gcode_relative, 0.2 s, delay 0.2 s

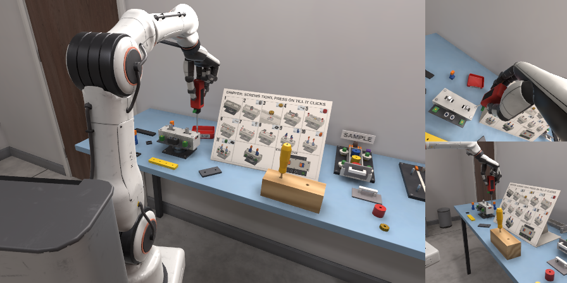R 636 -90 1088, 1 -1 -100, 93 -37 1, 35, tips 22 37 176, 33 93 178, 9 93 178, -14 60 79, -31 59 72. Base. Camera -353 -218 1391, 89 6 -46, 8 -100 2

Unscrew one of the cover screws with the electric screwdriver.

G91 G1 X0.0 Y0.0 Z0.0 A0.0 B0.0 C0.0 S20.3
